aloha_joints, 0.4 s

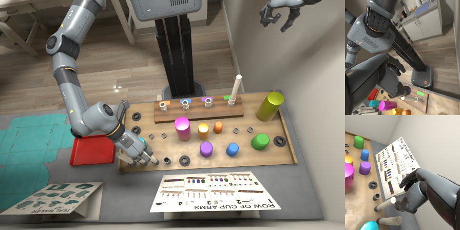R joints 47 53 -47 73 -96 51 157, 649 -168 274, 0 1 -100, 76 65 1, 41, tips 17 18 123, 26 75 125, 6 76 125, -13 40 67. L joints 71 116 -78 110 -45 103 49, 324 360 472, 2 0 -100, 77 64 1, 42, tips 17 -17 124, 26 -76 125, 6 -76 125, -13 -41 67. Torso joints 819. Base. Camera 848 23 948, -44 -9 -89, 8 99 -14
[1.236, 2.023, -1.358, 1.919, -0.782, 1.804, 0.859, 0.44, 0.017, -0.017, 0.124, 0.026, -0.076, 0.125, 0.006, -0.076, 0.125, -0.013, -0.041, 0.067, 0.821, 0.932, -0.814, 1.282, -1.675, 0.884, 2.741, 0.42, 0.017, 0.018, 0.123, 0.026, 0.075, 0.125, 0.006, 0.076, 0.125, -0.013, 0.040, 0.067, 0.819, 0.000, 0.000, 0.000]

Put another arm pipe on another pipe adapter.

[1.236, 2.023, -1.359, 1.918, -0.782, 1.804, 0.859, 0.44, 0.017, -0.017, 0.124, 0.027, -0.077, 0.125, 0.006, -0.076, 0.125, -0.013, -0.041, 0.067, 0.807, 0.921, -0.822, 1.269, -1.688, 0.859, 2.743, 0.42, 0.017, 0.018, 0.123, 0.026, 0.075, 0.125, 0.006, 0.075, 0.124, -0.013, 0.040, 0.066, 0.819, 0.000, 0.000, 0.000]
